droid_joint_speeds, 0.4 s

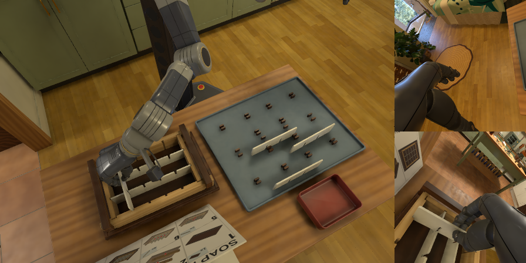R joints 33 44 38 70 -62 -81 52, 272 -695 117, -9 -6 -99, -57 -82 10, 0, tips 14 39 124, 23 53 125, 6 54 125, -11 42 56, -22 42 51. L joints -12 41 -4 110 -8 -115 10, 493 113 266, 0 0 -100, -100 0 0, 96, tips 15 12 123, 21 -106 124, 4 -106 125, -13 -107 122, -28 -104 102. Torso joints 671. Base. Camera 603 -761 759, -32 40 -86, 83 55 -5

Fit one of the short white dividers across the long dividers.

[-0.03, -0.10, 0.04, 0.09, 0.09, 0.09, 0.04, 1.00, 0.000, 0.000, 0.000, 0.000, 0.000, 0.000, 0.000, 0.000, 0.000, 0.000, 0.000, 0.000, 0.000, 0.000, 0.000, 0.00, 0.00, 0.00, 0.00, 0.00, 0.00, 0.00, 0.00, 0.000, 0.000, 0.000, 0.000, 0.000, 0.000, 0.000, 0.000, 0.000, 0.000, 0.000, 0.000, 0.000, 0.000, 0.000, 0.000, 0.000, 0.000, 0.000]
